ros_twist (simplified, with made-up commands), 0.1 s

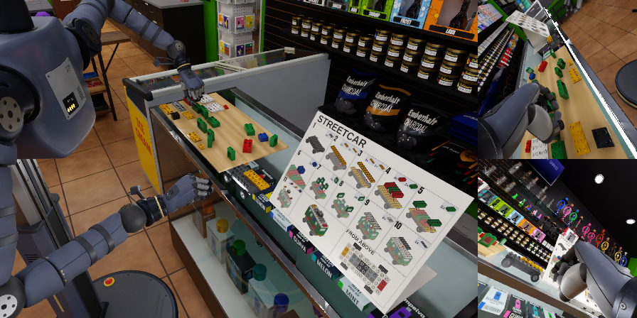R 450 -51 74, 78 37 -50, 45 21 87, 0, tips 21 44 80, 17 48 125, 6 43 74, -10 40 66, -22 39 60. L 348 485 85, 0 0 -100, -62 79 0, 0, tips 17 -37 106, 18 -56 108, 7 -44 74, -10 -40 66, -21 -39 59. Base. Camera 511 -748 674, 2 82 -58, 100 -3 0

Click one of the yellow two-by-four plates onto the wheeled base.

right_twist: {linear: {x: 0.000, y: 0.000, z: 0.000}, angular: {x: 0.00, y: 0.00, z: 0.00}}
right_gripper: {position: 0.000}
right_thumb: {thumb_x: 0.000, thumb_y: 0.000, thumb_z: 0.000}
right_index: {index_x: 0.000, index_y: 0.000, index_z: 0.000}
right_middle: {middle_x: 0.000, middle_y: 0.000, middle_z: 0.000}
right_ring: {ring_x: 0.000, ring_y: 0.000, ring_z: 0.000}
right_little: {little_x: 0.000, little_y: 0.000, little_z: 0.000}
left_twist: {linear: {x: -0.055, y: 0.112, z: -0.002}, angular: {x: -0.02, y: -0.01, z: -0.21}}
left_gripper: {position: 0.000}
left_thumb: {thumb_x: 0.000, thumb_y: 0.000, thumb_z: 0.000}
left_index: {index_x: 0.000, index_y: 0.000, index_z: 0.000}
left_middle: {middle_x: 0.000, middle_y: 0.000, middle_z: 0.000}
left_ring: {ring_x: 0.000, ring_y: 0.000, ring_z: 0.000}
left_little: {little_x: 0.000, little_y: 0.000, little_z: 0.000}
cmd_vel: {linear: {x: 0.000, y: 0.000}, angular: {z: 0.00}}
